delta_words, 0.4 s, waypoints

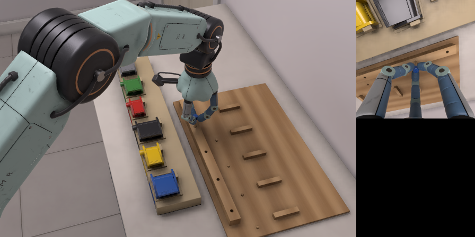R 44 725 693, 0 100 0, 54 0 84, 8, tips 0 -12 146, 11 6 146, -10 5 146. Base. Camera 794, 0 73 69, 100 0 0

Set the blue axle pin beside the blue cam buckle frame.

R left 1 up 3 close 8t500510495i487493492m513493493 B500500500
